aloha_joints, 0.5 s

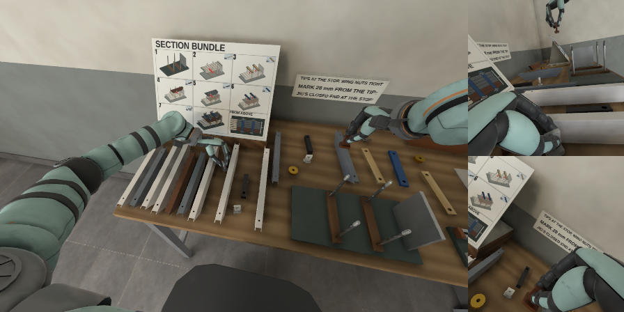R joints 86 82 -74 127 81 -68 101, 482 -187 224, 5 24 -97, 100 -2 5, 0, tips 13 32 105, 17 44 106, 4 46 105. L joints 49 45 -48 70 148 -78 -21, 482 137 36, -47 -45 -76, -49 85 -20, 0, tips 13 -33 104, 18 -46 105, 3 -45 105. Torso joints 267. Base. Head 12 46. Camera 124 16 548, 61 14 -78, 20 -98 -2
[0.857, 0.794, -0.841, 1.217, 2.578, -1.368, -0.371, 0.00, 0.013, -0.033, 0.104, 0.018, -0.046, 0.105, 0.003, -0.045, 0.105, 1.501, 1.426, -1.287, 2.225, 1.418, -1.189, 1.764, 0.00, 0.013, 0.032, 0.105, 0.017, 0.044, 0.106, 0.004, 0.046, 0.105, 0.267, 0.000, 0.000, 0.000, 0.201, 0.800]

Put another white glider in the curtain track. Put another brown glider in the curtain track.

[0.879, 0.869, -0.821, 1.325, 2.590, -1.359, -0.279, 0.00, 0.014, -0.043, 0.101, 0.018, -0.040, 0.103, 0.003, -0.042, 0.104, 1.501, 1.427, -1.287, 2.225, 1.418, -1.189, 1.764, 0.01, 0.015, 0.043, 0.101, 0.016, 0.035, 0.102, 0.004, 0.044, 0.104, 0.267, 0.000, 0.000, 0.000, 0.204, 0.799]
